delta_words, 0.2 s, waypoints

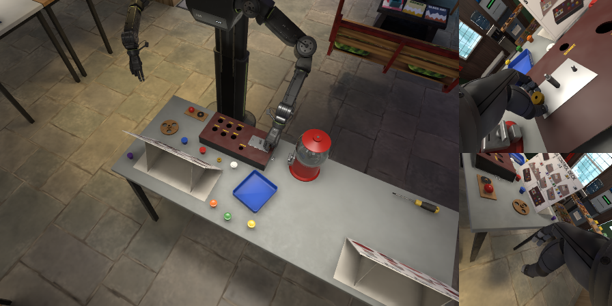R -489 1138 1236, 0 100 0, 21 0 -98, 50, tips 13 8 104, 20 71 106, 5 71 105, -8 34 56, -18 33 50. L 200 1215 820, 1 100 0, 52 0 85, 26, tips 16 -21 104, 19 -59 106, 5 -59 105, -8 -34 50, -18 -34 45. Base. Camera 2090, 0 84 54, 100 0 0

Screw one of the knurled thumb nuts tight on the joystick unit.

R right 0 open 1t500499501i500500500m500500500r500500500l500500500 L left 3 up 1 ccw 17 tipleft 1 open 1t500500500i500501500m500500500r500500500l501500500 B500500500
